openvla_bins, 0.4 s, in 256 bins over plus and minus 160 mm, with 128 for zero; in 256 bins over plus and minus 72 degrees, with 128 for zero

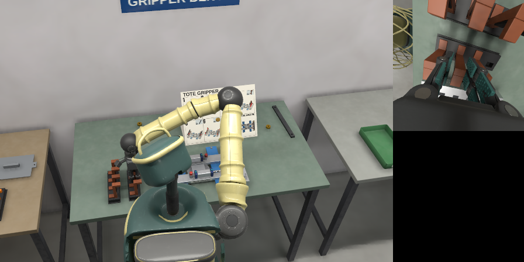R -299 219 1916, -1 72 69, -18 -68 71, 32. Base. Camera 1568, 2 -73 -68

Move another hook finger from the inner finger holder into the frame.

128 128 128 128 128 128 22 128 128 128
